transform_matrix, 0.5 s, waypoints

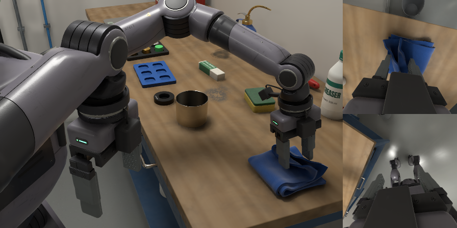R 339 34 1088, 0 0 -100, 0 -100 0, 94. L 550 423 926, 16 1 -99, -68 -72 -12, 51. Camera 604 -294 1464, -38 75 -53, 90 45 -2
right matrix: 1.000 0.000 0.000 0.339 0.000 -1.000 0.001 0.034 0.000 -0.001 -1.000 1.088; gripper: 0.094
left matrix: 0.715 -0.681 0.159 0.550 -0.691 -0.723 0.014 0.423 0.106 -0.120 -0.987 0.926; gripper: 0.051

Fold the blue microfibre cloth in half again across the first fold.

left matrix: 0.714 -0.683 0.154 0.566 -0.692 -0.722 0.013 0.441 0.102 -0.116 -0.988 0.927; gripper: 0.070
